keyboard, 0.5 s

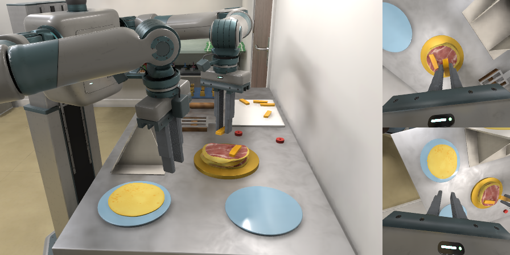R -46 347 602, 6 99 13, 46 -14 88, 28. L 85 375 840, 0 100 0, -80 0 60, 18. Camera 478, -1 41 91, 100 2 0

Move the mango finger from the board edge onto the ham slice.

L> a2 f22 s16 q6 x4
